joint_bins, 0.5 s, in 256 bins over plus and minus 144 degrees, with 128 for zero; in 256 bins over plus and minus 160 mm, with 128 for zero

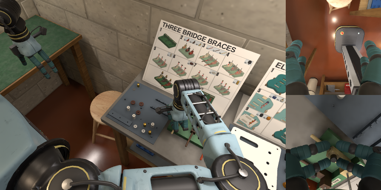R joints 82 61 -99 101 83 -76 -1, 467 -292 888, -1 -1 -100, 74 67 -1, 8, tips 19 -12 109, 19 12 109, -19 13 109, -19 -13 109. L joints -7 126 13 140 -62 66 -39, 318 250 1047, 0 0 -100, 0 -100 0, 112, tips 19 66 131, 19 -66 131, -19 -66 131, -19 66 131. Torso joints 729. Base. Camera 93 -344 1553, 51 29 -81, 52 -86 2

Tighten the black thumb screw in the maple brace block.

128 129 128 129 128 128 109 20 128 128 128 128 128 128 128 128 128 128 128 128 128 128 128 128 128 128 128 255 128 128 128 128 128 128 128 128 128 128 128 128 128 128 128 128
